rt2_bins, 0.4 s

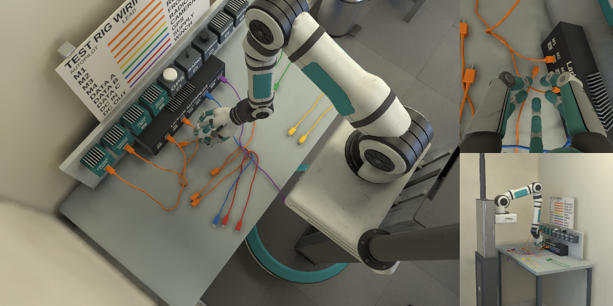R 508 128 931, 49 55 -68, 56 -79 -23, 33, tips 0 -24 147, 24 -8 146, 14 20 147, -14 20 147, -23 -8 147. Base. Camera 192 420 2126, 16 -24 -96, -79 -61 2

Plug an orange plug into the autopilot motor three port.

0 127 125 122 131 123 145 202 128 128 128 128 128 128 128 128 128 128 128 128 128 128 128 128 128 128
